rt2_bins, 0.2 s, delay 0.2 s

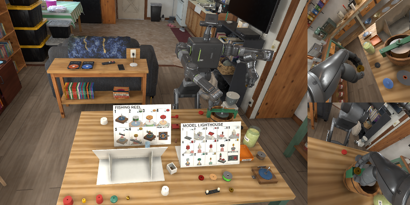R 509 -68 210, -1 1 -100, -86 52 1, 25, tips 15 27 124, 24 66 125, 7 69 125, -10 40 66, -21 39 60. L 422 247 354, 2 0 -100, -100 -5 -2, 19, tips 15 -28 124, 23 -63 125, 6 -62 125, -10 -43 56, -22 -42 51. Base. Camera 1709 -743 1161, -80 15 -58, 14 99 6

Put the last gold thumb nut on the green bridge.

0 128 128 128 127 128 79 199 128 129 128 128 128 128 128 128 128 128 128 128 128 128 128 128 128 128 128 128 128 244 128 128 128 128 128 128 128 128 128 128 128 128 128 128 128 128 128 128
